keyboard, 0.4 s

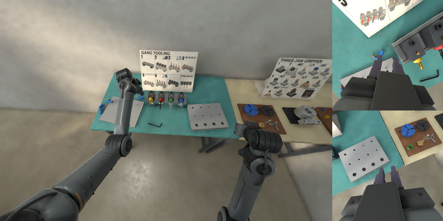R 379 530 216, 27 79 56, 95 -11 -29, 20. L -184 622 520, 20 95 25, 69 4 -72, 33. Base. Head 15 60. Camera 1590, 0 86 51, 100 0 0

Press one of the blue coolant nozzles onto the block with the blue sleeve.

L> f28 w28 k4 e6 j1
